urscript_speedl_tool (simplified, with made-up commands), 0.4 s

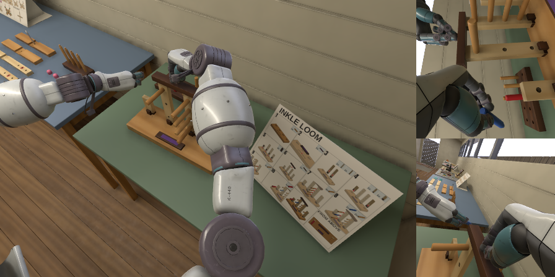R -133 555 660, -30 94 19, -41 -31 86, 0, tips 16 61 149, 26 67 156, 9 56 79. L -324 634 776, 10 50 86, -99 17 2, 6, tips 22 -43 153, 34 -67 154, 9 -71 155. Base. Camera 1637, -2 81 59, 100 3 0

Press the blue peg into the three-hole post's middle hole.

right: speedl(in_tool([0.000, 0.000, 0.000, 0.00, 0.00, 0.00]), a=5)
right: rq_move(255)
right: set_thumb([0.000, 0.000, 0.000])
right: set_index([0.000, 0.000, 0.000])
right: set_middle([0.000, 0.000, 0.000])
left: speedl(in_tool([0.108, 0.010, -0.112, 0.31, -0.50, 0.26]), a=5)
left: rq_move(255)
left: set_thumb([-0.004, 0.011, 0.003])
left: set_index([0.001, -0.004, 0.000])
left: set_middle([0.000, -0.003, 0.000])
set_base([0.000, 0.000, 0.000])
